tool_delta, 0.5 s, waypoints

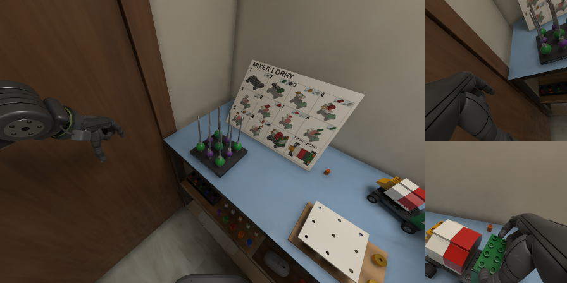R 600 424 165, -18 90 39, 90 0 44, 37, tips 15 6 95, 14 72 95, 5 38 53, -9 36 47, -19 35 43. L -269 322 298, 0 100 0, -18 0 -98, 52, tips 12 5 104, 12 -84 105, 5 -36 62, -8 -34 56, -18 -33 50. Base. Head 0 46. Camera 522, 0 72 70, 100 0 0

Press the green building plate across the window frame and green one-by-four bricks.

R494499514501499501485t498506500i500493499m500500500r500500500l500500500 L500500500500500500501t500500500i500499500m500500500r500500500l500500500 B500500500
